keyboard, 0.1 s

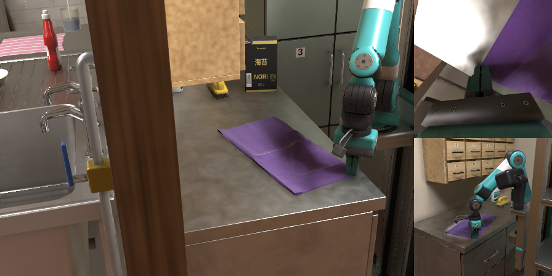R 331 674 1118, 0 100 0, -90 0 43, 1. Camera 690, -2 46 89, 100 5 0

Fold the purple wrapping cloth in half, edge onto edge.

> r4 w1 q1 x1
